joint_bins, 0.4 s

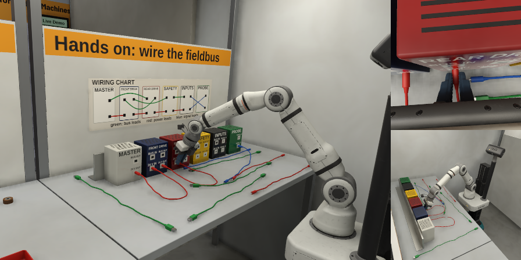R joints -11 35 86 -14 34 27, 747 105 48, 46 -5 -89, -9 -100 1, 11. Torso joints 382. Base. Camera -143 1169 510, 59 -78 -21, -79 -61 6

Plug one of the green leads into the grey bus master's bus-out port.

128 128 129 128 128 128 69 128 128 128 128
